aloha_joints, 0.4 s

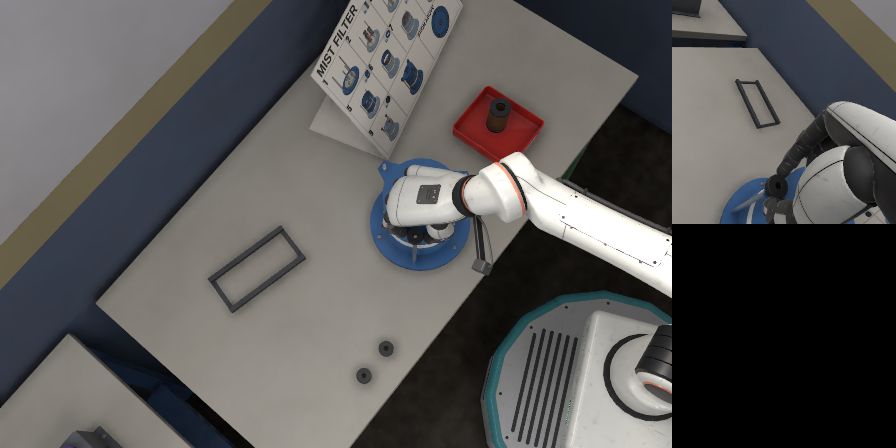R joints 17 -11 109 1 55 -41, 562 -86 1054, 0 0 -100, 100 3 0, 15, tips 22 41 176, 22 92 178, 9 63 99, -14 59 87, -30 57 79. Torso joints 390. Camera 474 298 2308, 18 -27 -95, -95 -29 -9
[0.298, -0.185, 1.901, 0.021, 0.959, -0.711, 0.11, 0.022, 0.041, 0.176, 0.022, 0.092, 0.178, 0.009, 0.063, 0.099, -0.014, 0.059, 0.087, -0.030, 0.057, 0.079, 0.390]

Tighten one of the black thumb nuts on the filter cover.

[0.297, -0.185, 1.901, 0.020, 0.958, -0.709, 0.03, 0.001, 0.050, 0.176, 0.042, 0.084, 0.178, 0.009, 0.063, 0.098, -0.014, 0.059, 0.087, -0.030, 0.057, 0.079, 0.390]
